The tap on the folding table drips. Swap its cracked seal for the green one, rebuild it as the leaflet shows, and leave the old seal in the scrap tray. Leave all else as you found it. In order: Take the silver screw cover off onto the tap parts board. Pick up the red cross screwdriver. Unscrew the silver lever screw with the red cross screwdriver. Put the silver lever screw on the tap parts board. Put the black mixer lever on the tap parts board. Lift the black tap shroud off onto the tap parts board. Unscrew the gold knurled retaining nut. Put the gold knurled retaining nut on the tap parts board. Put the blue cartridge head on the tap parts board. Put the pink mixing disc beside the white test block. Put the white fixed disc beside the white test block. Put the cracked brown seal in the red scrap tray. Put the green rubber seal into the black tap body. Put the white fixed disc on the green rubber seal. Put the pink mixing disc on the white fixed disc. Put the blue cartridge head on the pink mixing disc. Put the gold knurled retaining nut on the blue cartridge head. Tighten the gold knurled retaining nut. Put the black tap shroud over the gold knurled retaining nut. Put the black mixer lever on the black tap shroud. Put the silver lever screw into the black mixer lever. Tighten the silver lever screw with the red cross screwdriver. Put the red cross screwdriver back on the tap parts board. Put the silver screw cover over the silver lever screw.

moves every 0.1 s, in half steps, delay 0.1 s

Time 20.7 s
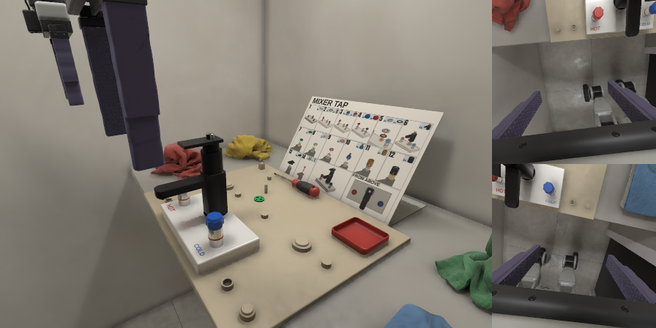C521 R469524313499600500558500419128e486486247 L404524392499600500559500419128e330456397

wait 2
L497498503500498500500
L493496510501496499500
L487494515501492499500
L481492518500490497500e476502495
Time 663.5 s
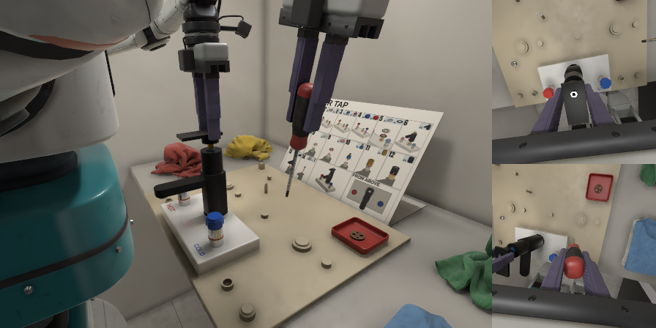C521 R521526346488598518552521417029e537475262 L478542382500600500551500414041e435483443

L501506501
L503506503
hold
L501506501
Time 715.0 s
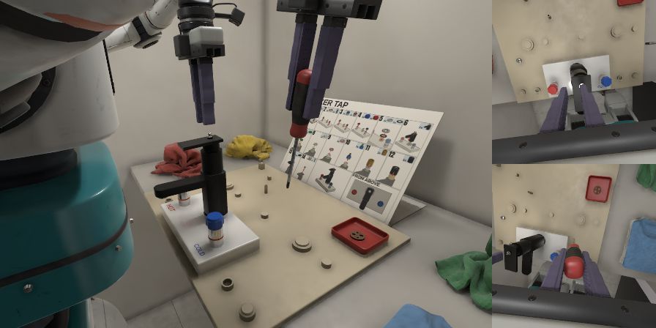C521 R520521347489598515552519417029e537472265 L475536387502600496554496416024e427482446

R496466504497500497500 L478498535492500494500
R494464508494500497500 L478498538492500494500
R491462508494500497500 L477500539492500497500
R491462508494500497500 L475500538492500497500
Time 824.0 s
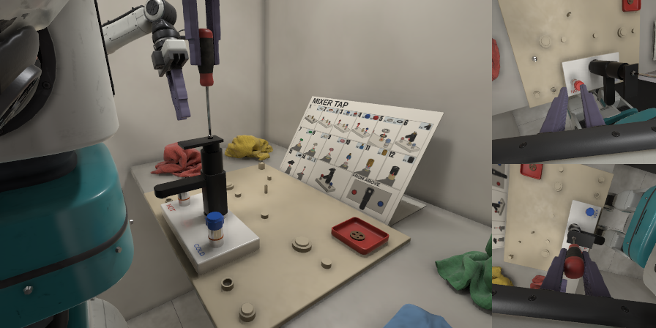C521 R479504382499600501418500443029e503445311 L457539416517594471551467420024e376497449

R500508500500554500500
R501508499500554500500
R500510500500552500500
R499510501499552499500
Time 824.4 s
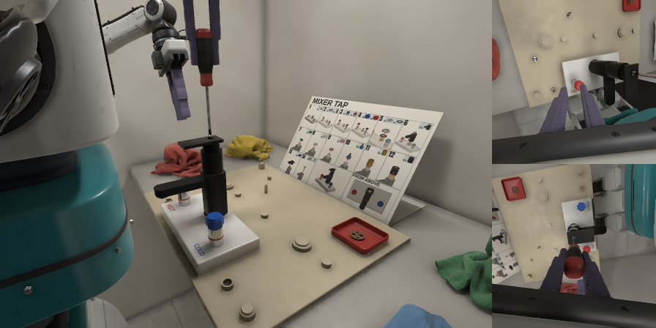C521 R479504383500600502402500479029e501442310 L457539416517594471551467420024e376497449

R499508501499554499500
R500508500500554500500
R500510500500552500500
R500510500500552500500
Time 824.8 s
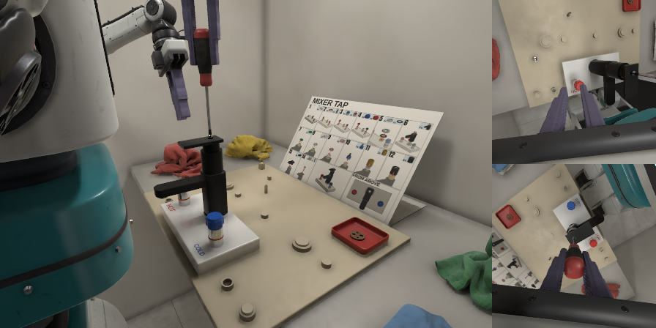C521 R479504383501600502402500519029e498440309 L457539416517594471551467420024e376497449

R501508499500552500500
R503504500499538501500
R501498501
R499498501499498499500
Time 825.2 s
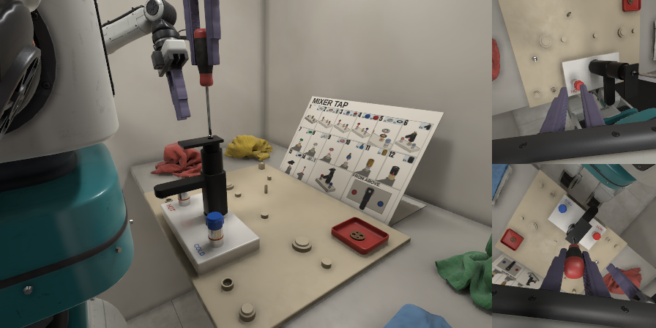C521 R479504383500600501413500549029e495438308 L457539416517594471551467420024e376497449

R497498500500492497500
R500498500500492500500
R501496501
R501496501
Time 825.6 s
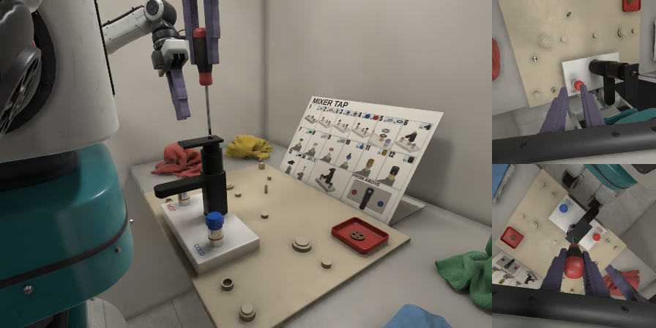C521 R479504383501600501410500544029e495438309 L457539416517594471551467420024e376497449

R500496500
R499496499
hold
hold
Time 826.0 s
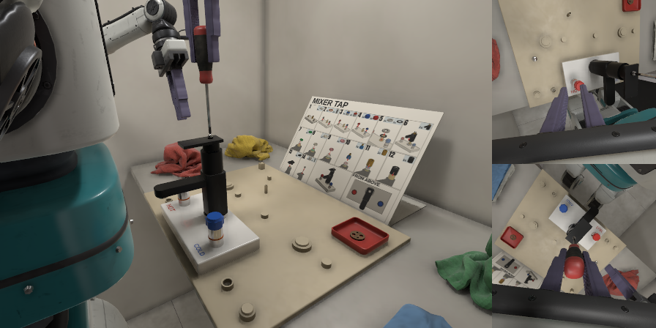C521 R479503383501600501410500544029e495438309 L457539416517594471551467420024e376497449

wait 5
R500500500500480500500
R500500500500446500500
R500500500500424500500
R500500500500418500500
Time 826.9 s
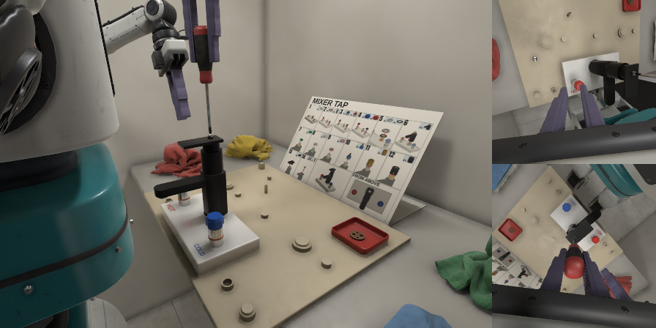C521 R479503383501600501403500526029e497440309 L457539416517594471551467421024e376497449

R499500501500418500500
R497500500500418500500e520516506
R500500497501418501500e518516505
R500500500499418501500e518520507
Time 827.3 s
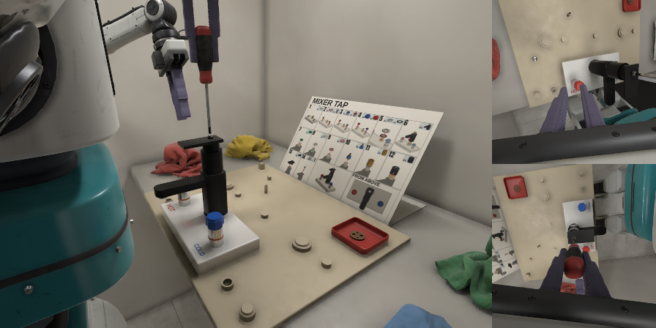C521 R479503383500600501407501464029e502444311 L457539416517594471551467421024e376497449

R500500500500416500500e518522513
R499500501500416500500e517520512
R500500497500418500500e515520510
R499500499500418500500e514520512
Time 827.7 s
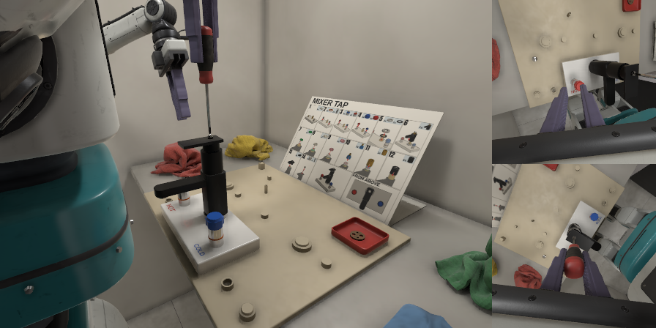C521 R479503382499600501447500415029e506448313 L457539416517594471551467421024e376497449

R500500500500416500500e512520513
R500500500500416500500e510520513
R500500500500416500500e510520513
R501500499500418500500e507518513
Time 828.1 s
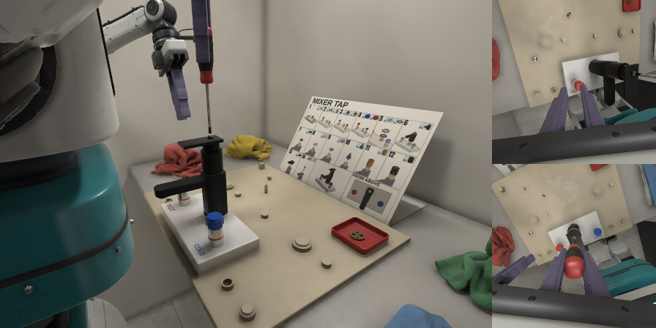C521 R479503382498600500508501400029e509453315 L457539416517594471551467420024e376498449

R499500499500418500500e505516511
R500500500500416500500e500504506
R501498501500416500500e497498503
R501498499500418500500e494494500
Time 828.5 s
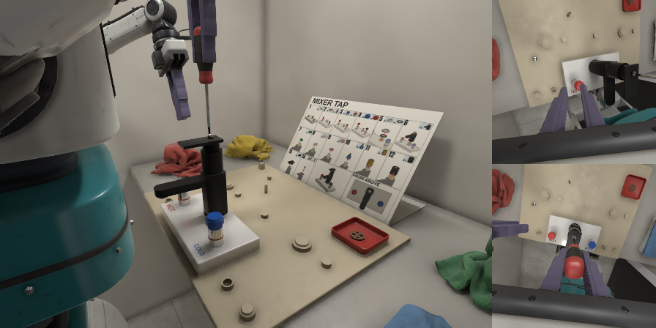C521 R480503382498600499566500425029e511456317 L457539416517594471551467421024e376498449

R501500499500436500500e496494498
R501500501500470500500e499496499
hold
hold
